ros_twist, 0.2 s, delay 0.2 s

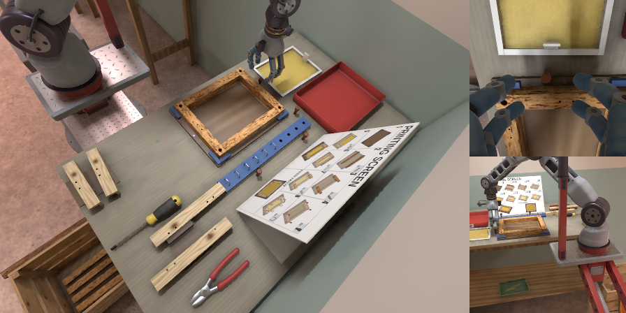R 662 517 906, 0 0 -100, 100 0 0, 67, tips 18 -45 147, 18 38 147, -18 38 147, -18 -38 147. Base. Camera 1036 -15 1505, -27 35 -90, 65 75 10

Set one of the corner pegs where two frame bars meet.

twist: {linear: {x: 0.003, y: -0.003, z: -0.012}, angular: {x: 0.00, y: 0.00, z: 0.00}}
gripper: {position: 0.041}
thumb: {thumb_x: 0.000, thumb_y: 0.034, thumb_z: 0.000}
index: {index_x: 0.000, index_y: 0.000, index_z: 0.000}
middle: {middle_x: 0.000, middle_y: 0.000, middle_z: 0.000}
ring: {ring_x: 0.000, ring_y: 0.000, ring_z: 0.000}
cmd_vel: {linear: {x: 0.000, y: 0.000}, angular: {z: 0.00}}
